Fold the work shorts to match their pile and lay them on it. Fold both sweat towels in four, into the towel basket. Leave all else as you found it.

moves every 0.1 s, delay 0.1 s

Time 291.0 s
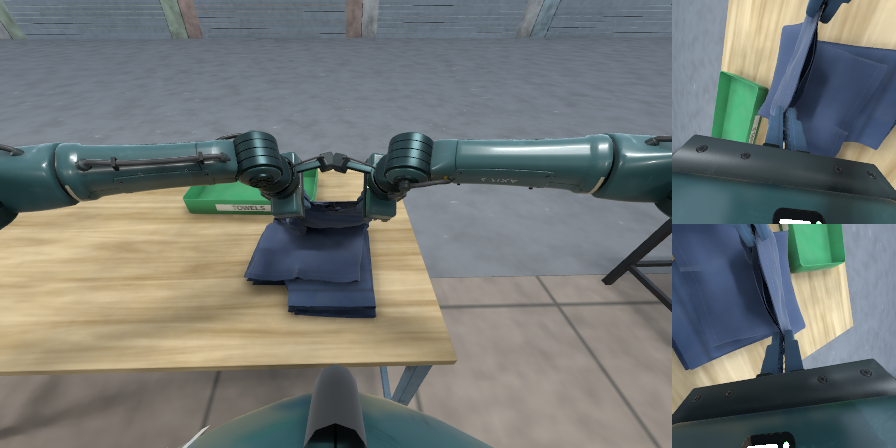C542 R513591364480579557505442582004e592534303 L481591364519579558507558419005e404538302 E500542

R501515484 L500516484499500500500
R501516483499500500500 L500516483
R500517483 L499517483
R500516484 L499517484
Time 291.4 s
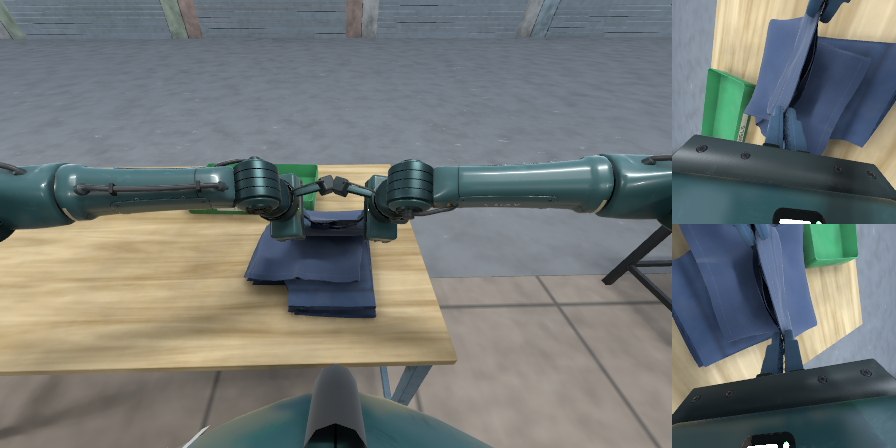C542 R514598357480580557505443582004e594538302 L481598357519580557507557418005e402541300 E500542

R501516484 L500517484499500501500
R501516484499500500500e502505499 L500516484
R501516483 L500516484
R500516483 L499516484
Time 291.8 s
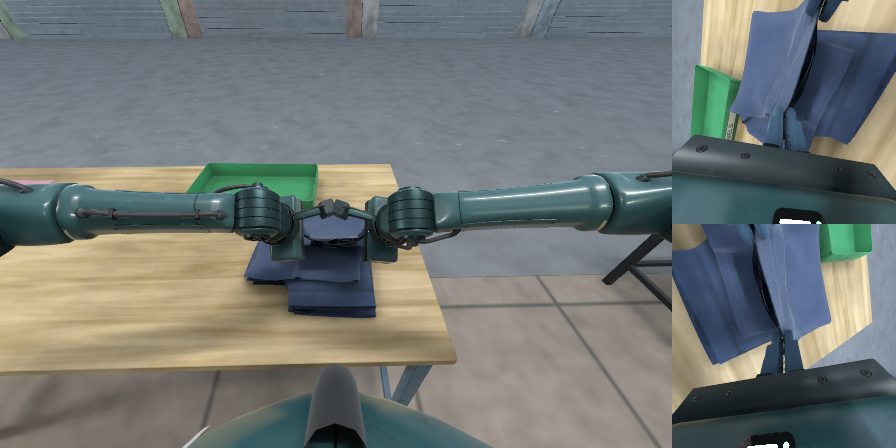C542 R514604351480580556505443582004e595541301 L481604350519580557507557418004e401545300 E500542

R501516484 L499516484499500500500e499506498
R501516484 L500517484e498506498
R501516483499500500500 L500517483
R501517483 L499517483
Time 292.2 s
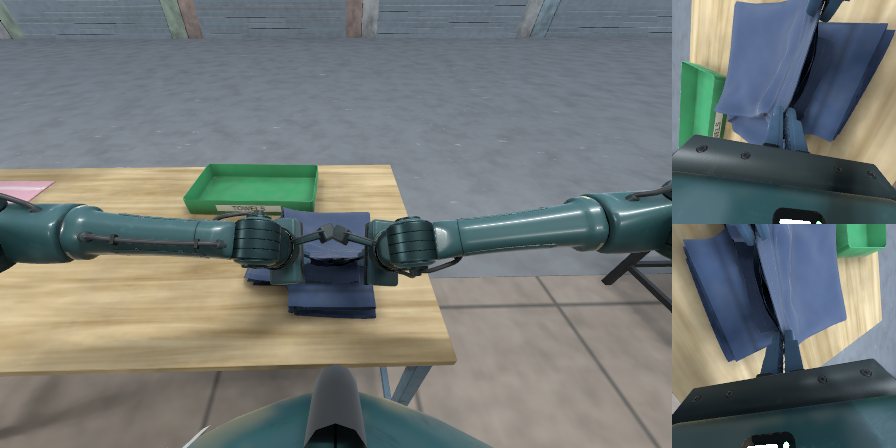C542 R514612344480580556505443582004e595545301 L481612343519581556507556417004e400549299 E500542

R501517484 L499516484
R501517484 L500517485
R501517485 L500517485
R501516486 L500517485
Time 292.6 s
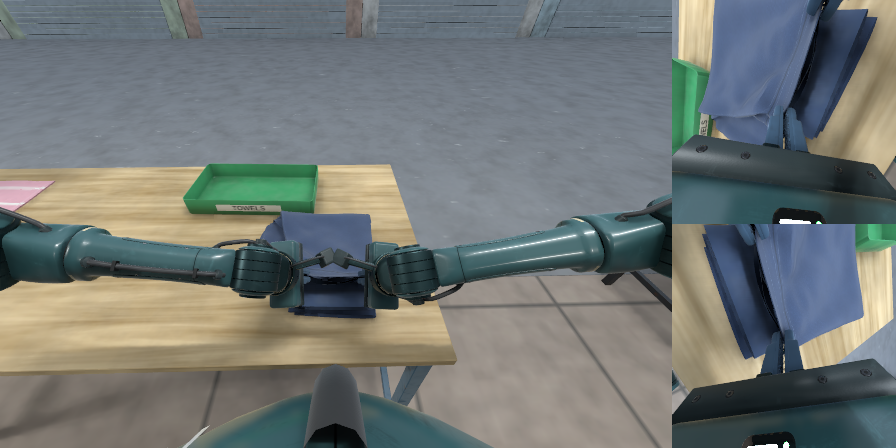C542 R514619337480580556505444583004e596550300 L481619337519581556507556417004e399554298 E500542

R500514488 L499514488
R500511491 L499511492
R501506495 L500506496
L500502498
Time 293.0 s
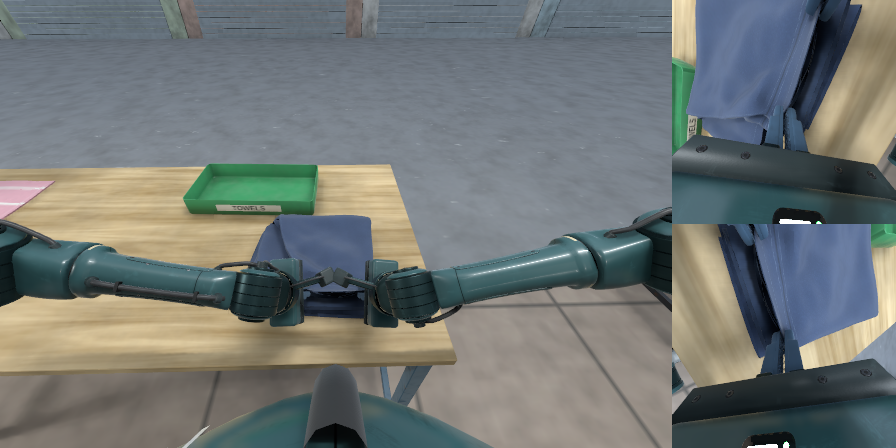C542 R514624333480580556505444582004e595555299 L481624332519581556507556417004e399558297 E500542

hold
hold
R500501497499501500500 L499502498499501500500
R500503494498501500510 L499504496499501500510
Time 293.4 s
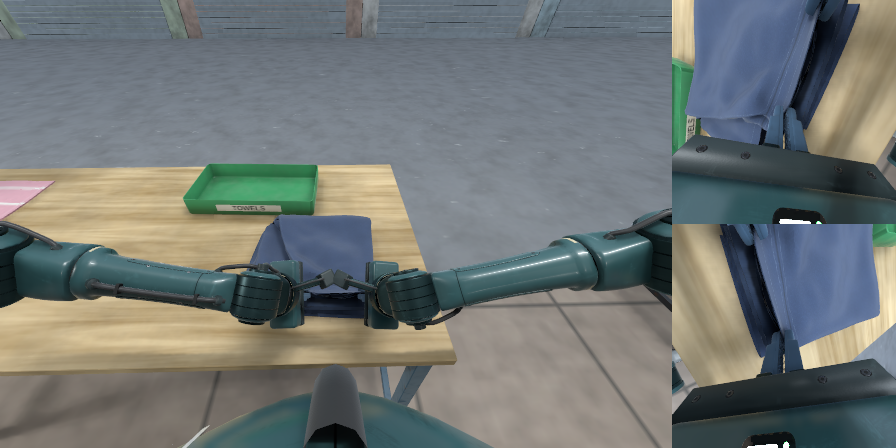C542 R514625332480580556505444583004e596555299 L481624332519581556507556417004e400559296 E500542

R500502494499501500503 L499503496
R500501497 L500501498
R499501498 L501501499500500500495
R499501498500500500508 L501501498
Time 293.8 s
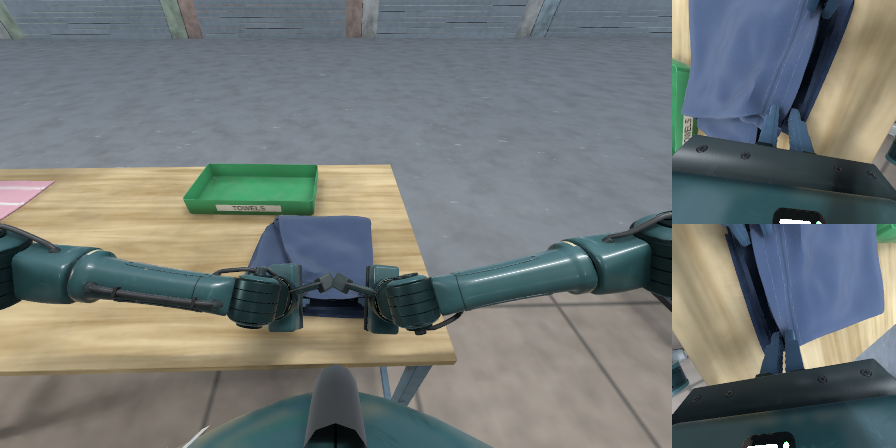C542 R514625331480581555506445583005e595556299 L481625330519581555506555417014e399559296 E500542

hold
R500500499 L500500499500500500504
hold
R500500500500500500504 L500500500500500500505
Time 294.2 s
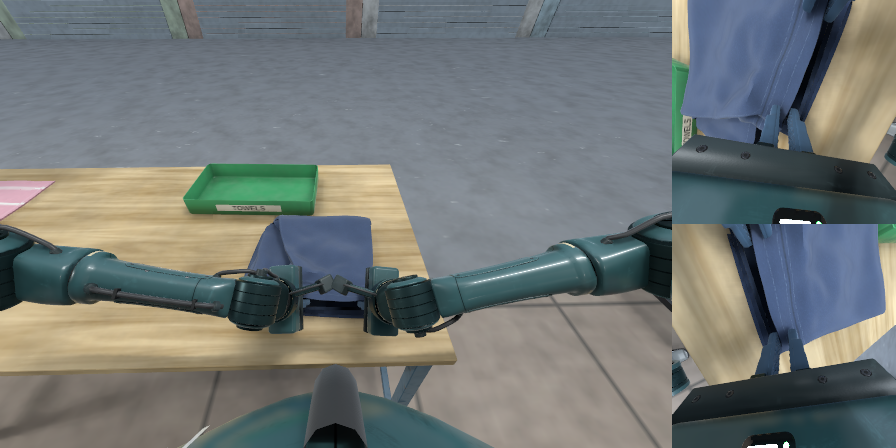C542 R514626330480581555506445583013e595557299 L481626330519581555506555417013e399560296 E500542

L500500500
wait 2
R500500496 L500500496
R500500492499500500503 L500499492499500500503
R500499488 L500499488
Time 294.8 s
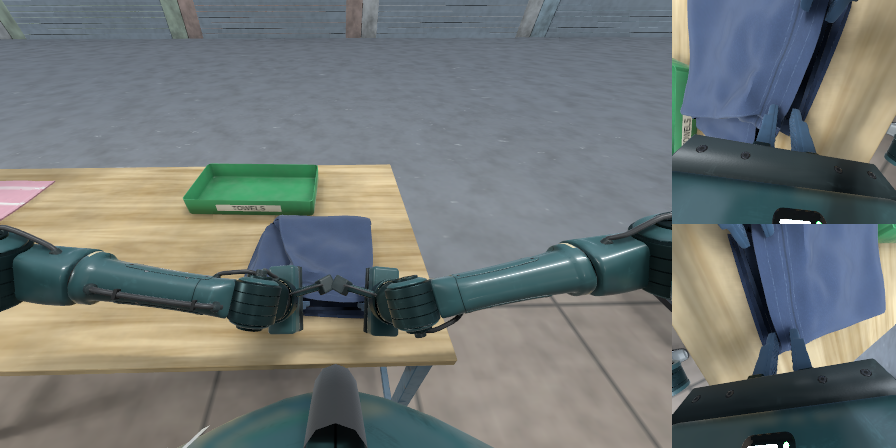C542 R514626329480581555506445583017e595557299 L481626329519581555506555417018e399560296 E500542

R500498486499499500500e500497501 L501498485499500500500e500498500
R500496485498499500500e500495501 L500496484498500500500
R501493485498499500505 L500493485498500500504
R502491486498500499500 L499492487498500500500
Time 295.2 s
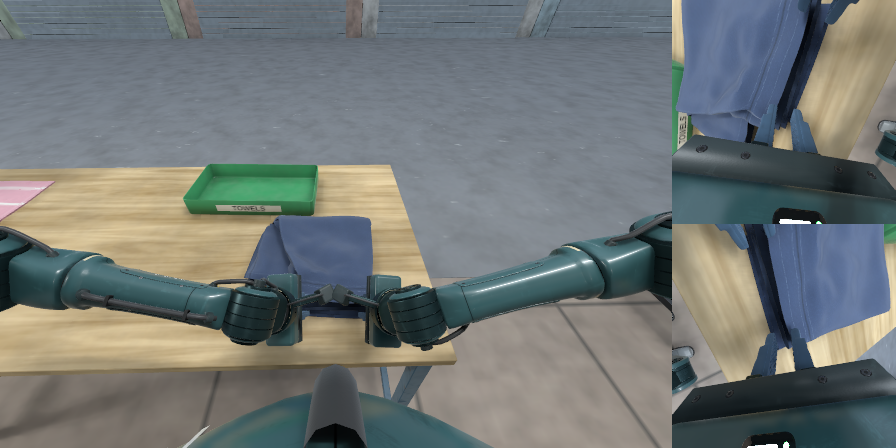C542 R514625324480582554505446584020e596556299 L481625323519582554506554416021e399559296 E500542

R502489488498500499500 L498489488498500500500
R502488490497500500500 L497487490498500500500
R503486492 L497486492497500500503
R505485495498500500500 L496485494
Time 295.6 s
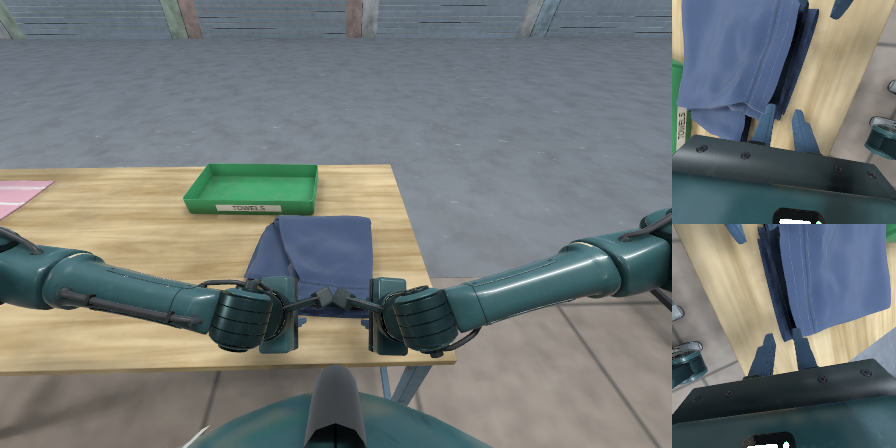C542 R514620319480584551505449586025e597554299 L481620318520583551506551414025e397558295 E500542

R505485496497499499504 L495485496498500500500
R504485496 L495484497498500500500
R504485496498500500500 L496485496497500500500
R504488497498500500500 L496488497
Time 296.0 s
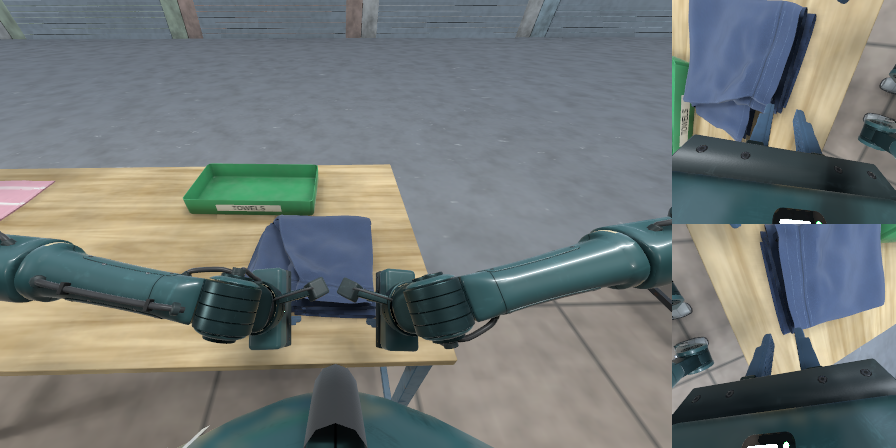C542 R516614317480585548504452587029e600549298 L479614316520585549506548413028e395553294 E500542

R503491498 L497491498499501500503
R501495499499500500500 L498495499
hold
hold
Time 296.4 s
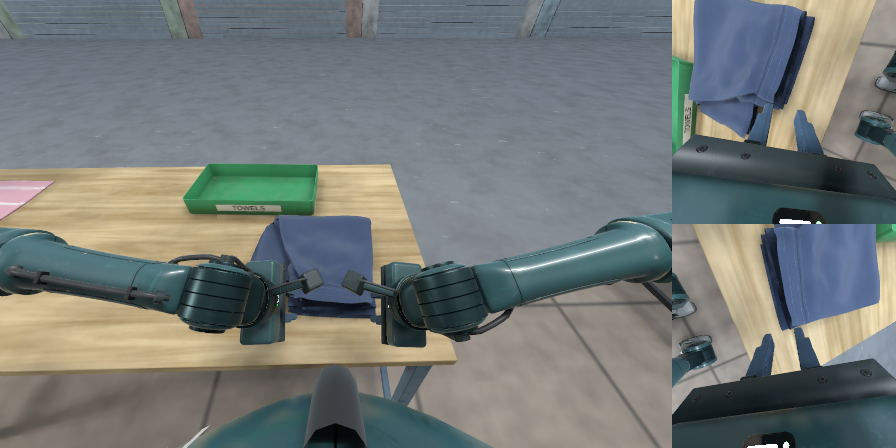C542 R517610315480586546504454589029e601547297 L477610315520586547505547412031e393551293 E500542

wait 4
B501501500
B501503500
B500505500
B500506500
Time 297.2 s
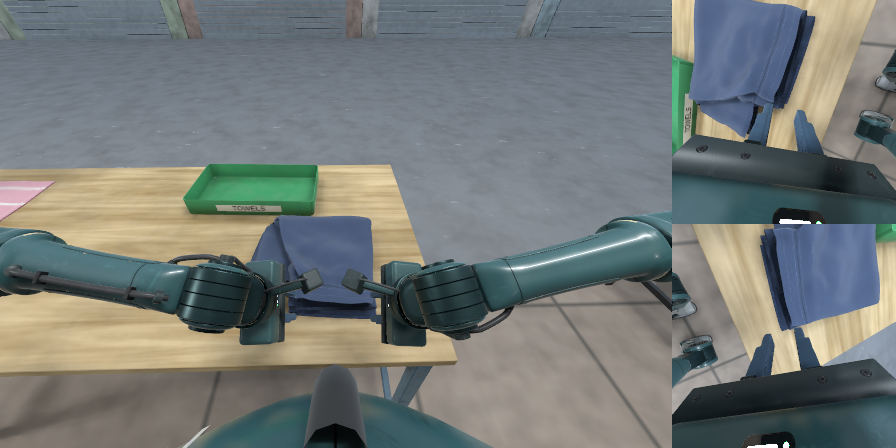C542 R517610315480586546504454589029e601547297 L477610315520586547505547412031e393551293 E500542

B501506500
B501508500
B501509500
B501511500
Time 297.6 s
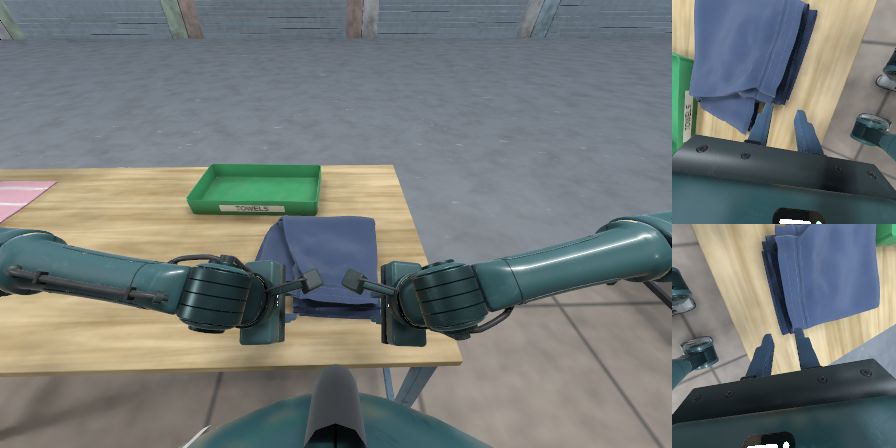C542 R517610315480586546504454589029e601547297 L477610315520586547505547412031e393551293 E500542

B501512500
B502514500
B502515500
B502516500
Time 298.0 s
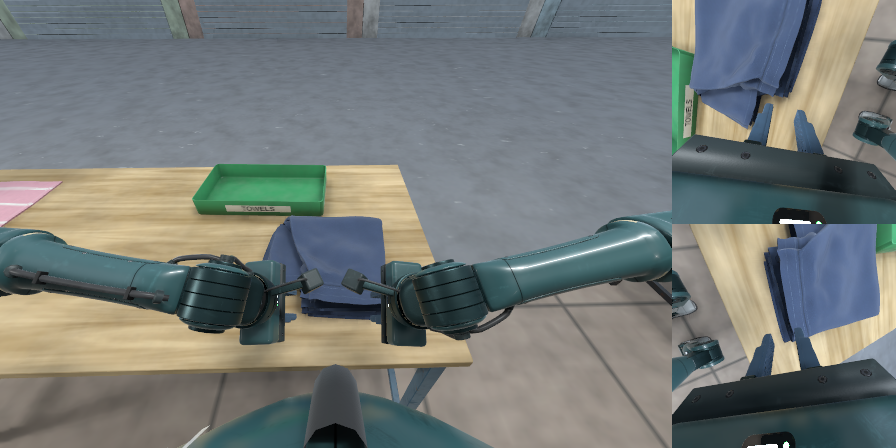C542 R517610316480586546504454589029e601547297 L477610315520586547505547412031e393551293 E500542

B501517500
B502518500
B502520500
B502521500
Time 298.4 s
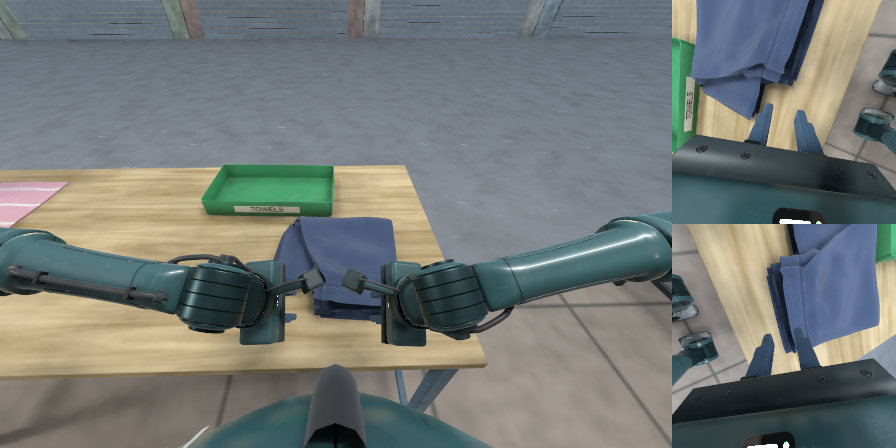C542 R517610316480586546504454589029e601547297 L477610315520586547505547412031e393551293 E500542

B502522500
B503523500
B503525500
B503526500
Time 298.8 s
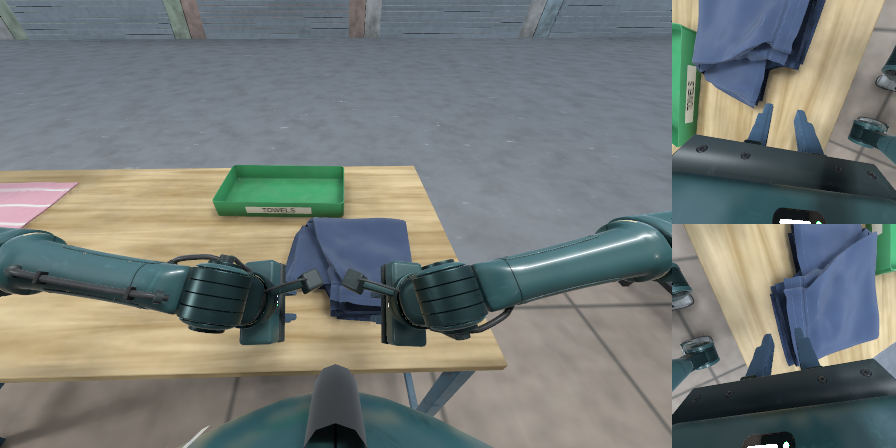C542 R517610316480586546504454589029e601547297 L477610315520586547505547412031e393551293 E500542

B503527500
B503528500
B503529500
B503530500
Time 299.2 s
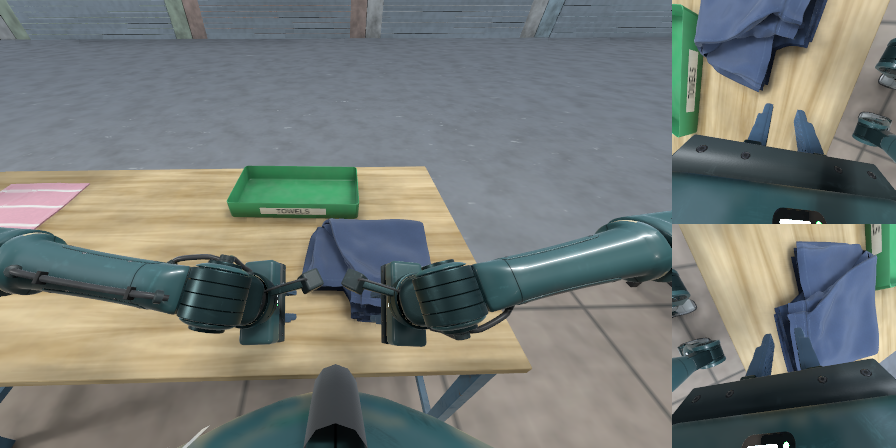C542 R517610315480586546504454589029e601547297 L477610315520586547505547412031e393551293 E500542

B503531500
B503532500
B504532500
B504533499
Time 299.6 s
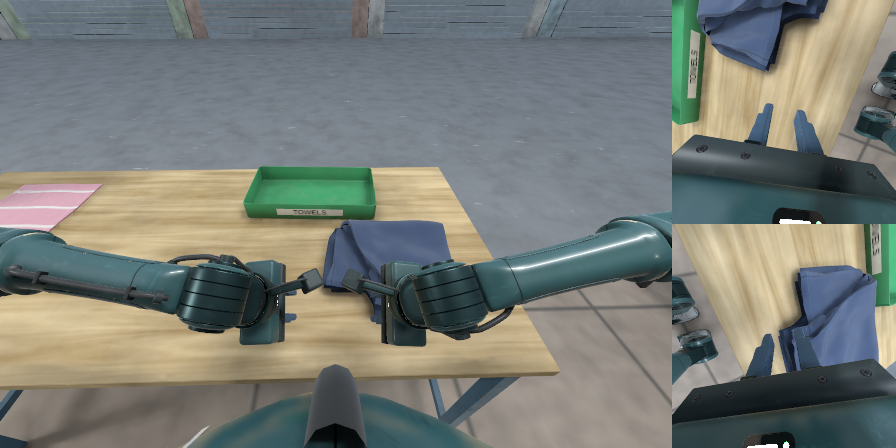C542 R517610315480586546504454589029e601547297 L477610315520586547505547412031e393551293 E500542

B504534499
B504535500
B504536500
B504537500
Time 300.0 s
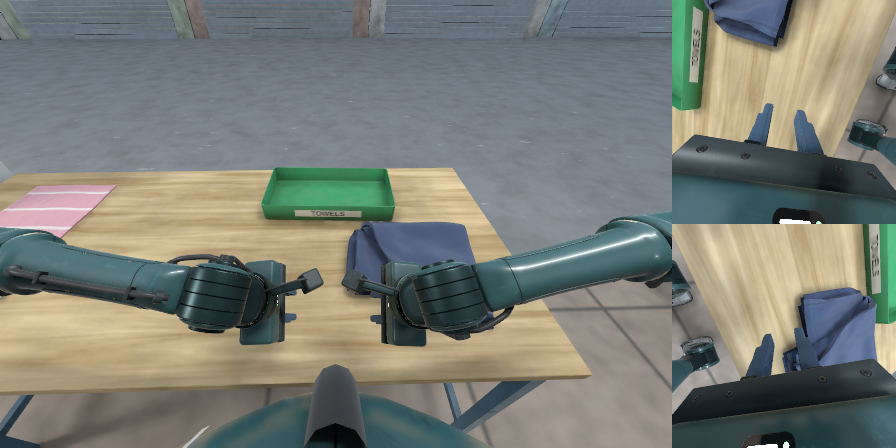C542 R517610316480586546504454589029e601547297 L477610315520586547505547412031e393551293 E500542

B504538500
B504538500
B504538500
B504539500
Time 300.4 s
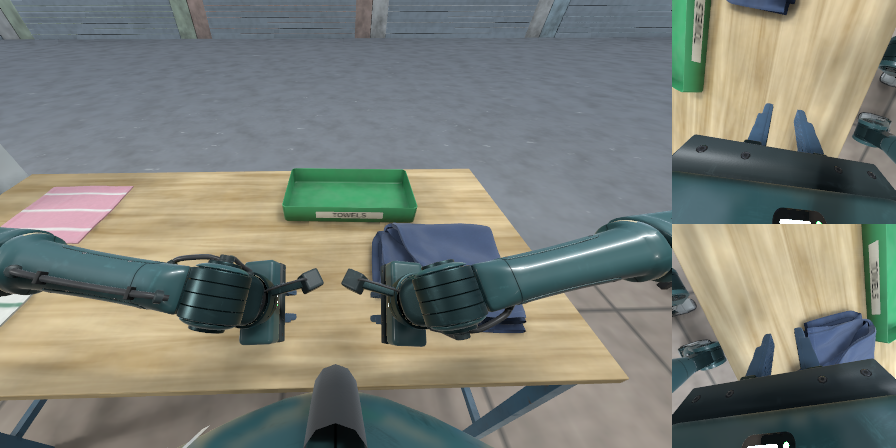C542 R517610316480586546504454589029e602547297 L477610315520586547505547412031e393551293 E500542

B504540500
B504541500
B504540500
B504541500
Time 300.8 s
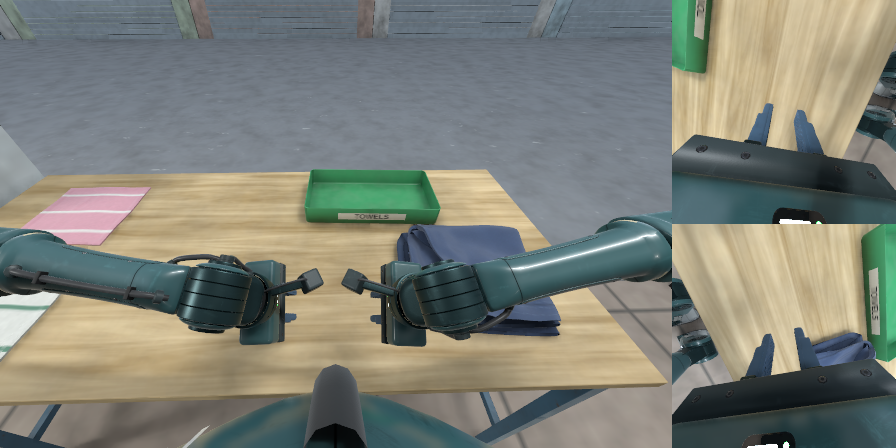C542 R517610315480586546504454589029e602547297 L477610315520586547505547412031e393551293 E500542

B505541500
B505542500
B505542500
B504542500
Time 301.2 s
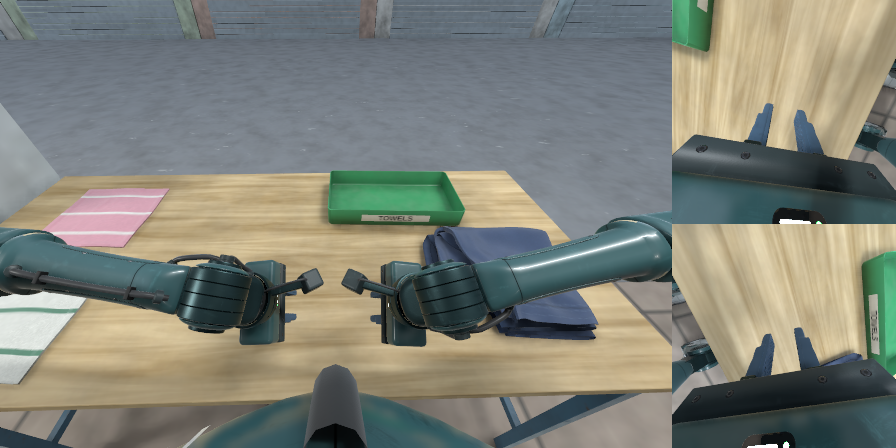C542 R517610315480586546504454589029e601547297 L477610315520586547505547412031e393551293 E500542

B504543500
B504543500
B505543500
B505543500
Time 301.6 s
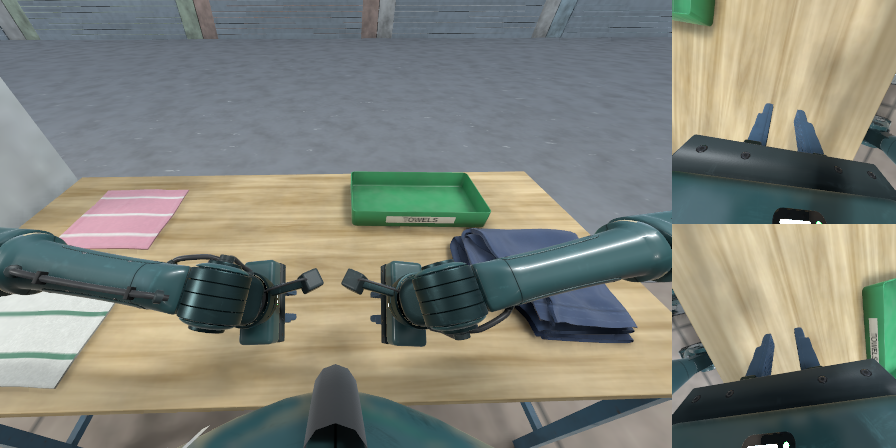C542 R517610316480586546504454589029e601547297 L477610315520586547505547412031e393551293 E500542

B505542500
B505543500
B504542499
B504542499
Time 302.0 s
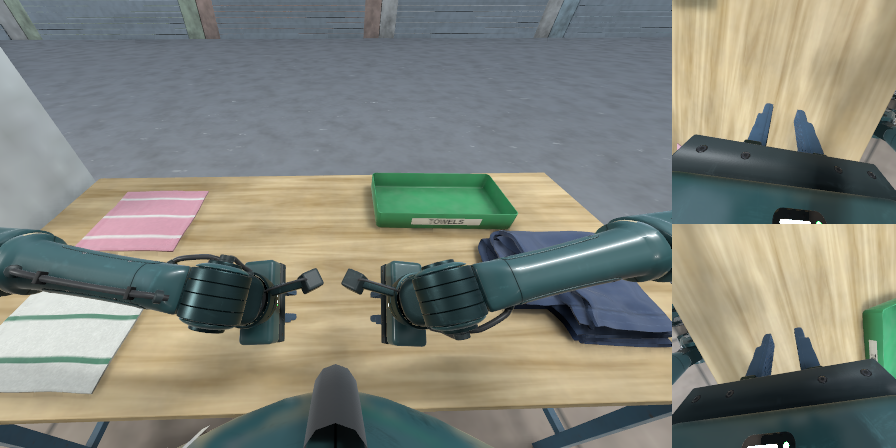C542 R517610316480586546504454589029e601547297 L477610315520586547505547412031e393551293 E500542

B504542500
B505543500
B505542500
B505541500
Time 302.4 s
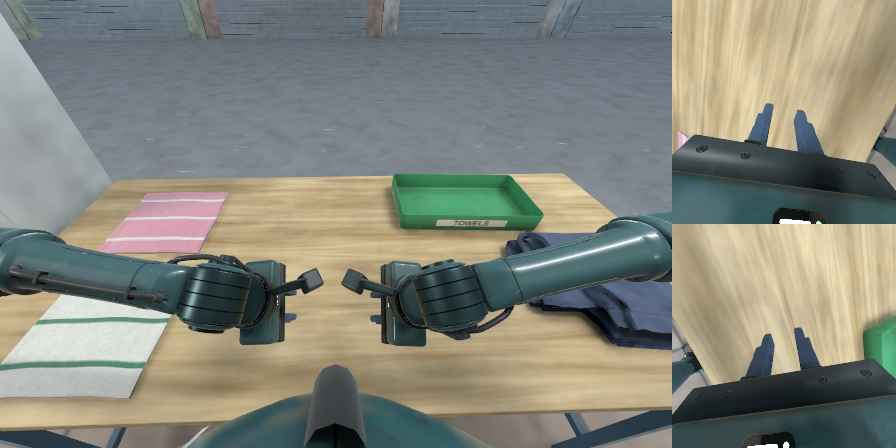C542 R517610316480586546504454589029e601547297 L477610315520586547505547412031e393551293 E500542

B504541500
B504541500
B504540500
B504540500
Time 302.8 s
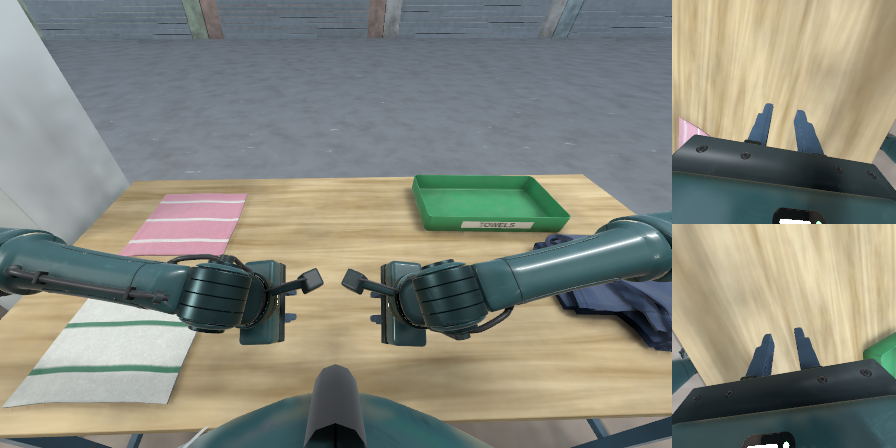C542 R517610316480586546504454589029e602547297 L477610315520586547505547412031e393551293 E500542

B504540500
B504539500
B505538500
B505538500
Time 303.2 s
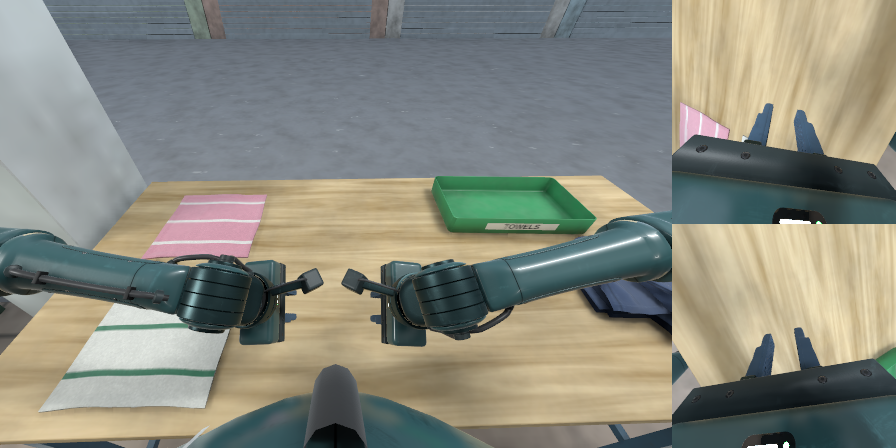C542 R517610316480586546504454589029e602547297 L478610315520586547506547412031e393551293 E500542

B504537500
B503536500
B503535500
B504534500
